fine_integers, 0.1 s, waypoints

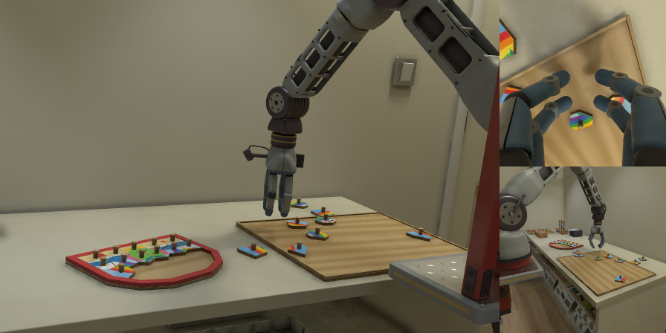R 831 161 71, 0 1 -100, 90 -43 0, 28, tips 18 -22 147, 18 22 146, -18 22 146, -18 -22 146. Camera -451 1001 478, 84 -50 -20, -49 -87 9
83125,16144,7103,-26464,-16742,-125,2840,1826,-2200,14684,1842,2240,14649,-1842,2156,14632,-1842,-2195,14619

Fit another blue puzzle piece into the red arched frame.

84401,12869,6923,-26317,-17117,-53,2870,1824,-2158,14651,1842,2294,14658,-1842,2166,14627,-1842,-2204,14613
